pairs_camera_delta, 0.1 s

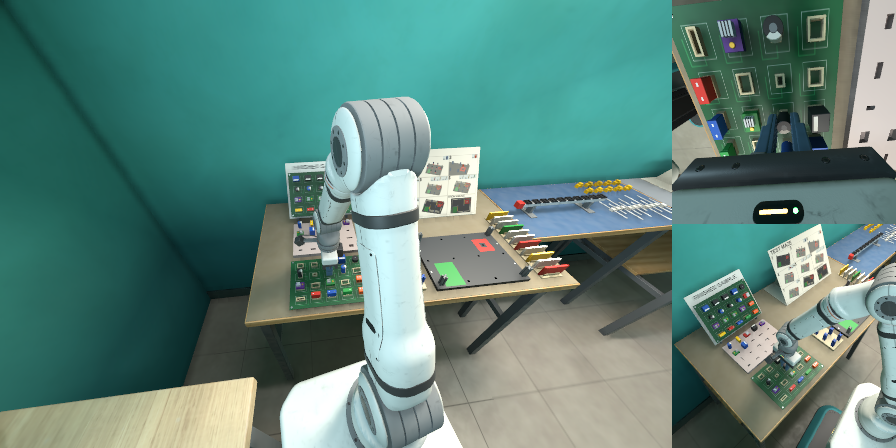R -24 155 770, 0 74 67, -11 -66 74, 16. Camera 1469, 0 -75 -67

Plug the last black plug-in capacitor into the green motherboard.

position x=+0 y=-1 z=-1 rotation rx=+0.1 ry=+0.0 rz=+0.0 grip=+15
